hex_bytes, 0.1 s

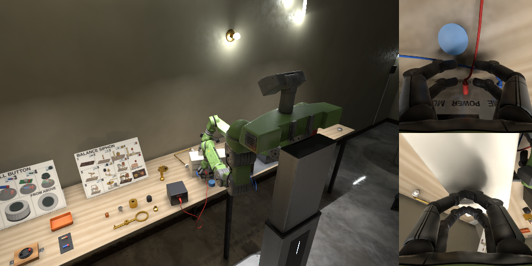R 9 915 1528, -34 94 7, -17 1 -99, 0, tips 18 -5 146, 18 4 145, -18 6 146, -18 -3 146. L 47 1051 1393, -1 100 6, -99 0 -17, 26, tips 19 21 130, 18 -21 130, -18 -21 131, -18 21 130. Base. Camera 1085, 0 45 89, 100 1 0

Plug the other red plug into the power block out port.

7EE7FF7D1800800800FFF8008008008008008008008008008008008008037FD7D4800800800CA9800800800800800800800800800800800800800800800
